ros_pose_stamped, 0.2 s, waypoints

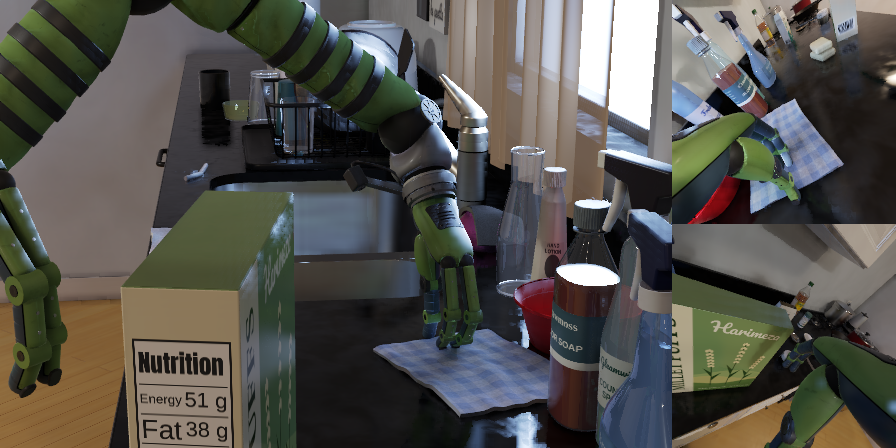R 571 3 1168, 0 0 -100, 100 0 0, 118, tips 15 -28 141, 23 110 144, 6 110 144. L 450 690 934, 0 0 -100, -90 44 0, 30, tips 15 -19 147, 23 -63 143, 6 -64 143. Camera 1127 -334 1408, -61 75 -27, 78 63 0
right_pose: {position: {x: 0.5713, y: 0.0028, z: 1.1677}, orientation: {x: -0.707, y: -0.707, z: 0.001, w: 0.000}}
right_gripper: {position: 0.1181}
right_thumb: {thumb_x: 0.0151, thumb_y: -0.0277, thumb_z: 0.1408}
right_index: {index_x: 0.0232, index_y: 0.1102, index_z: 0.1438}
right_middle: {middle_x: 0.0062, middle_y: 0.1104, middle_z: 0.1438}
left_pose: {position: {x: 0.4502, y: 0.6902, z: 0.9335}, orientation: {x: 0.529, y: -0.849, z: 0.001, w: 0.002}}
left_gripper: {position: 0.0297}
left_thumb: {thumb_x: 0.0148, thumb_y: -0.0188, thumb_z: 0.1470}
left_index: {index_x: 0.0229, index_y: -0.0629, index_z: 0.1429}
left_middle: {middle_x: 0.0061, middle_y: -0.0641, middle_z: 0.1431}

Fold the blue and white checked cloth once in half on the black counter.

left_pose: {position: {x: 0.4500, y: 0.6898, z: 0.9300}, orientation: {x: 0.529, y: -0.849, z: 0.001, w: 0.001}}
left_gripper: {position: 0.0207}
left_thumb: {thumb_x: 0.0148, thumb_y: -0.0288, thumb_z: 0.1470}
left_index: {index_x: 0.0219, index_y: -0.0579, index_z: 0.1419}
left_middle: {middle_x: 0.0061, middle_y: -0.0611, middle_z: 0.1421}
